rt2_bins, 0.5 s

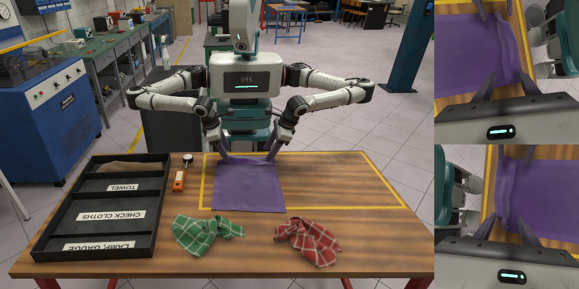R 349 -92 894, -17 34 -93, 98 -5 -20, 62. L 355 82 896, -20 -31 -93, -98 6 20, 62. Base. Camera 1299 -106 1535, -85 -2 -53, -1 100 -2

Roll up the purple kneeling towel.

0 114 138 126 129 81 128 123 113 120 126 123 81 129 124 128 128 128
